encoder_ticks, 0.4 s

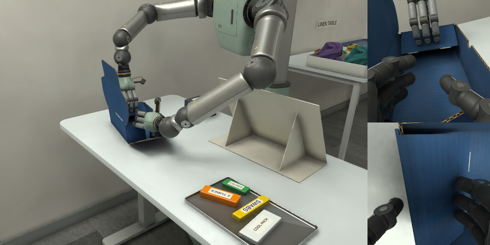R joints 82 28 -103 83 -64 3 48, 558 -103 816, -3 21 -98, -13 97 21, 62, tips 0 -41 145, 23 39 146, 0 39 147, -23 39 146. L joints 51 52 -92 84 -3 44 123, 528 104 841, 15 -97 -21, -97 -9 -24, 29, tips 0 23 144, 23 -24 146, 0 -24 147, -23 -33 147. Torso joints 744. Base. Camera 822 1363 1361, -32 -87 -38, -94 34 2
2985,2364,873,2992,1325,2085,2589,62,0,-41,145,23,39,146,0,39,147,-23,39,146,2626,2642,999,3005,2011,2545,3453,29,0,23,144,23,-24,146,0,-24,147,-23,-33,147,744,0,0,2048

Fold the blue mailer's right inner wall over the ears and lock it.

2993,2319,856,2975,1290,2052,2618,62,0,-41,145,23,38,147,0,39,147,-23,40,146,2620,2640,999,2998,2016,2549,3450,32,0,25,144,23,-24,146,0,-24,147,-23,-34,147,743,0,0,2048
